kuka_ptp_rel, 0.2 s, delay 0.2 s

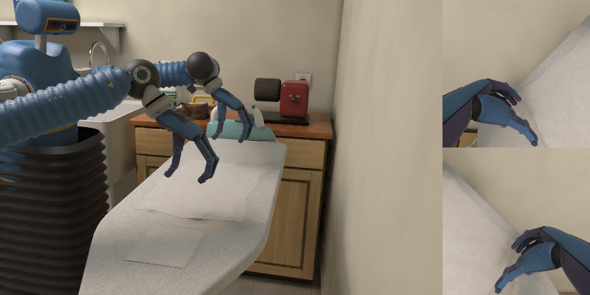R joints 93 70 -68 106 72 -77 36, 745 -475 975, -2 0 -100, 100 -1 -2, 70, tips 15 -1 143, 23 83 142, 6 84 142, -10 85 137. L joints 105 16 -84 95 61 -90 77, 770 -121 973, -2 1 -100, -100 1 2, 70, tips 15 2 142, 23 -84 142, 6 -84 142, -11 -85 137. Torso joints 232. Camera 1007 -1290 1294, -21 94 -29, 98 22 2

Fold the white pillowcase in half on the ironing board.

R: PTP_REL {A1 -1.73, A2 0.37, A3 -0.37, A4 0.43, A5 -1.26, A6 1.59, A7 0.98}
R: GRIP(70.4)
L: PTP_REL {A1 -1.44, A2 0.05, A3 -0.49, A4 0.93, A5 -1.53, A6 0.94, A7 0.85}
L: GRIP(70.5)
